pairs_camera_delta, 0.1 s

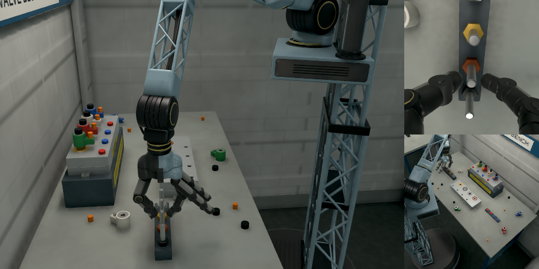R -107 202 1016, -1 92 39, 99 -4 11, 22, tips 0 -24 176, 30 125 157, 0 22 178, -30 125 157. Base. Camera 684, 1 -92 -39

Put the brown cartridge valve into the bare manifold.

position x=+0 y=+1 z=+0 rotation rx=-0.1 ry=+0.0 rz=+0.0 grip=-7 thumb thumb_x=+0 thumb_y=+4 thumb_z=+0 index index_x=+0 index_y=+0 index_z=+0 middle middle_x=+0 middle_y=-4 middle_z=+0 ring ring_x=+0 ring_y=+0 ring_z=+0 | base forward=+0 left=+0 turn_left=+0.0
